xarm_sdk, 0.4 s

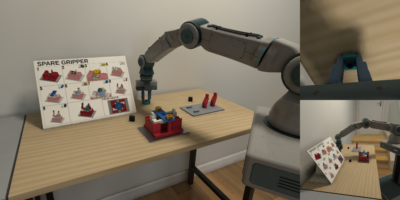R 707 -247 16, 1 -1 -100, -76 -65 0, 22. Base. Camera 172 670 415, 46 -82 -34, -87 -49 1
arm.set_servo_cartesian([707.3, -246.5, 15.8, -179.8, -0.6, -49.4])
arm.set_gripper_position(168)
base.move(0.0, 0.0, 0.0)

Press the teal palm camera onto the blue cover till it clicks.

arm.set_servo_cartesian([686.0, -223.3, 67.4, -176.9, -5.6, -47.3])
arm.set_gripper_position(1)
